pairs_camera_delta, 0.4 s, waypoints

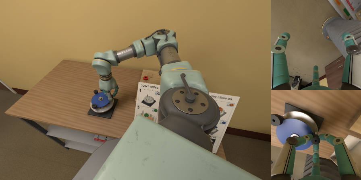R -144 36 681, 0 67 75, 93 27 -24, 20, tips 0 -18 146, 16 9 147, -15 9 146. L -427 282 78, 0 67 74, 53 -63 57, 142, tips 0 82 147, 71 -41 147, -71 -41 147. Base. Head -58 48. Camera 632, 0 -67 -74

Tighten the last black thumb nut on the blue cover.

R: position x=-1 y=-1 z=+0 rotation rx=-0.4 ry=+36.0 rz=+40.0 grip=-14 thumb thumb_x=+0 thumb_y=+8 thumb_z=-4 index index_x=-13 index_y=-7 index_z=-6 middle middle_x=+11 middle_y=-9 middle_z=-6 | L: position x=+0 y=+0 z=+0 rotation rx=+0.1 ry=+0.0 rz=+0.0 | base forward=+0 left=+0 turn_left=+0.0 | head pan=+0.1 tilt=+0.0
